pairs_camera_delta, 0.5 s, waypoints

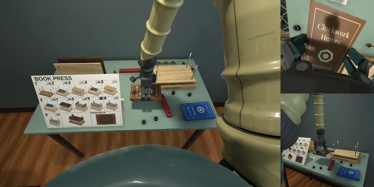R 32 -8 784, 0 62 79, 2 -79 62, 112. Head -14 52. Camera 722, 0 -62 -78

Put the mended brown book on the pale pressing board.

position x=+27 y=-67 z=-46 rotation rx=-0.1 ry=+0.1 rz=-0.1 grip=-6
